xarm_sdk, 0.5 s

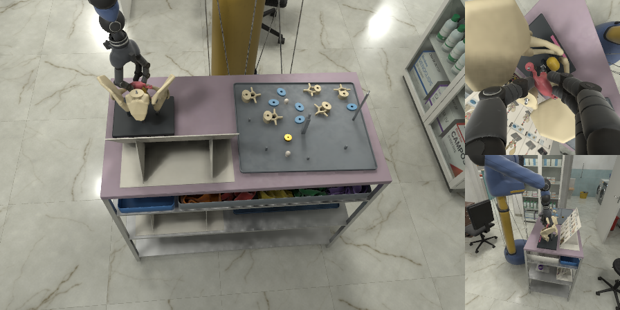R 147 -800 1070, 13 4 -99, -21 98 1, 26, tips 0 -25 177, 15 17 176, -15 29 178. Base. Camera 1033 -1204 2159, -34 38 -86, 66 75 6
arm.set_servo_cartesian([147.1, -800.0, 1070.1, 179.5, 8.0, -167.9])
arm.set_gripper_position(145)
arm.move_thumb(0.0, -25.4, 176.6)
arm.move_index(15.2, 17.4, 176.3)
arm.move_middle(-15.2, 28.7, 178.4)
base.move(0.0, 0.0, 0.0)

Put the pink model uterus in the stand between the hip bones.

arm.set_servo_cartesian([148.2, -800.0, 1064.7, 179.5, 8.1, -166.7])
arm.set_gripper_position(62)
arm.move_thumb(0.0, -17.7, 174.4)
arm.move_index(15.2, 17.3, 176.4)
arm.move_middle(-15.2, 15.9, 175.1)
